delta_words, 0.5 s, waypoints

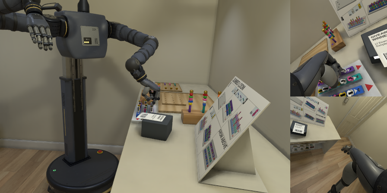R -396 59 881, 0 100 0, 59 0 -81, 96, tips 15 -30 113, 21 123 113, 4 124 114, -13 124 110, -29 118 91. L 48 329 1075, 0 100 0, -100 0 -6, 0, tips 21 -45 81, 18 -48 124, 6 -44 75, -10 -40 66, -22 -38 60. Base. Camera 410, 1 26 97, 100 -4 0

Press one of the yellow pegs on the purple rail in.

R right 0t500500500i500500500m500499500r500500500l500501499 L down 17 away 1t500500500i499495501m500500501r500500500l500500500 B500500500
